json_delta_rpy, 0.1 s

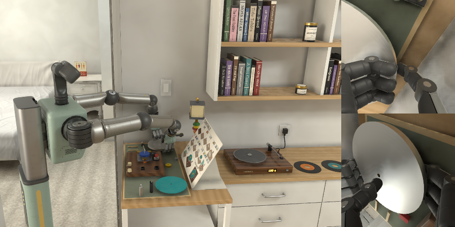R 725 122 50, 4 59 -81, -5 -81 -59, 53, tips 0 -35 145, 23 34 146, 0 35 147, -23 35 147. L 736 268 33, 8 -6 -99, 7 100 -6, 0, tips 0 3 147, 23 -11 108, 0 -11 108, -23 -11 108. Base. Camera -295 -1629 954, 49 81 -32, 86 -51 2

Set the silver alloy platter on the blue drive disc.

{"right": {"position": {"x": 0.1, "y": -0.7, "z": 0.5}, "grip": 0.30, "middle": {"middle_x": 0.0, "middle_y": -1.2, "middle_z": 0.1}}, "left": {"position": {"x": -0.2, "y": -0.4, "z": 0.7}}}
